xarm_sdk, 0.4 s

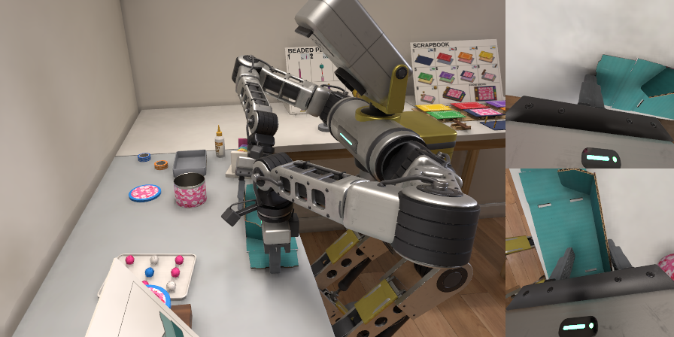R 342 6 823, 20 40 -89, 98 -11 17, 60. L 336 221 814, 0 3 -100, -11 -99 -3, 0. Base. Camera 462 788 1321, -13 -89 -44, -99 16 -3
right.set_servo_cartesian([342.0, 6.5, 823.0, 169.0, -24.6, 88.0])
right.set_gripper_position(461)
left.set_servo_cartesian([336.4, 220.8, 814.5, -178.2, 0.3, -6.5])
left.set_gripper_position(0)
base.move(0.0, 0.0, 0.0)

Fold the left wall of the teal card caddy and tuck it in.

right.set_servo_cartesian([342.0, 7.4, 810.6, 168.0, -24.4, 88.2])
right.set_gripper_position(458)
left.set_servo_cartesian([336.1, 208.8, 837.0, -179.8, 0.4, -6.8])
base.move(0.0, -0.1, 0.0)
